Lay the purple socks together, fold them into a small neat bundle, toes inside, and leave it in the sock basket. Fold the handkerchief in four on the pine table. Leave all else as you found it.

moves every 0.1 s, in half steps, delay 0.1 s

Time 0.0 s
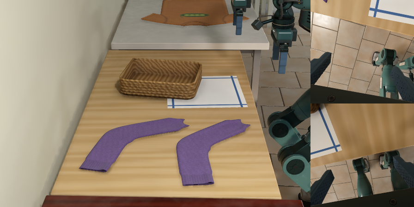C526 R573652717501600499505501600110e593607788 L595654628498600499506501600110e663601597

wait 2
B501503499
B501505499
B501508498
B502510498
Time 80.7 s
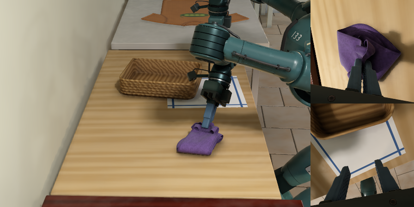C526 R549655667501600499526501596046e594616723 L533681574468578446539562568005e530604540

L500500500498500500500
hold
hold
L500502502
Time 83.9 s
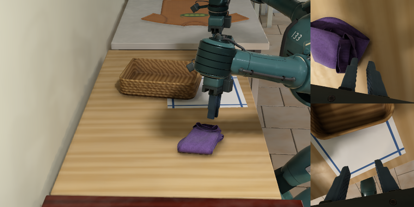C526 R549655667501600499526501596046e594616723 L539678586487598482549522585018e531608525

L495486495511500494500
L494488491513500494500
L494490489513500492500
L496490487511500492500
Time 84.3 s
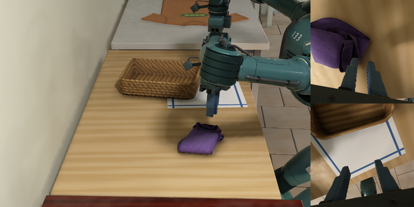C526 R549655667501600499526501596046e594616723 L538675584492599492549511586018e534609517

L494490487509500494500
L494492489510500496500
L494496491508500497500
L497498492504500497500
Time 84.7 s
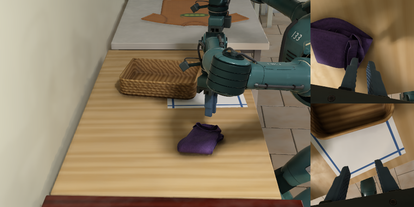C526 R549655667501600499526501596046e594616723 L536673581496600499550503587018e537611509

L497498494502500498500
hold
hold
hold
L499500496
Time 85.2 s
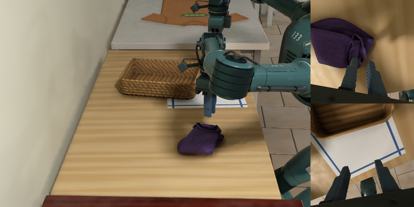C526 R549655667501600499526501596046e594616723 L536673580497600500550501587018e539612506

L496502490500500500496
L490502479502502500500
L487504470502502498497
L486506468504502497500
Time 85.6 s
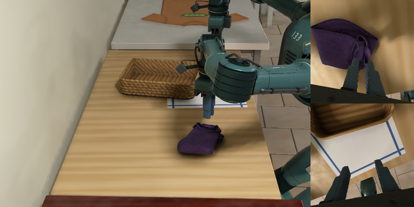C526 R549655667501600499526501596046e594616723 L534673577498600501551500586011e540613504

L485510470504502497500
L487512474504504497500e520504474
L490514479502504498497e515506479
L494514487502502500505e510510486
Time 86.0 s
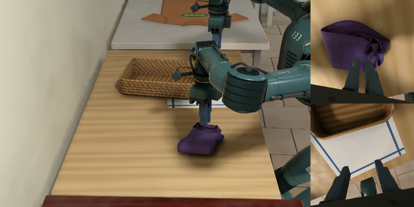C526 R549655667501600499526501596046e594616723 L532675571500600504553497585006e545615497

L494518491502500500500
L495522493502500500500
L497528494502500498500
L499530496
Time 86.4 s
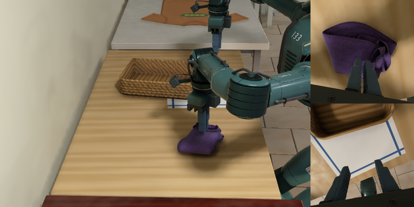C526 R549655667501600499526501596046e594616723 L530680569501600505553495585006e546618494

L500528498
L500522500
L500514500500500500497
L500506500
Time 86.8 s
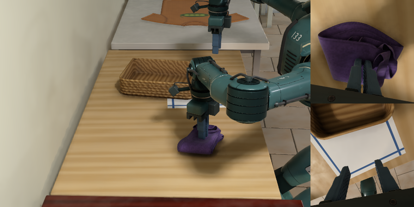C526 R549655667501600499526501596046e594616723 L530685568501600506553495585006e546620494

L500502500502500500505
hold
L500500500500500500500
hold
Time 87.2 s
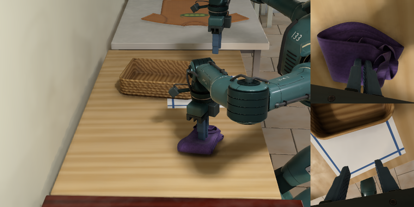C526 R549655667501600499526501596046e594616723 L530686568502600506553494585006e546621494

L500500500500500500497
hold
hold
L500500500500500500508
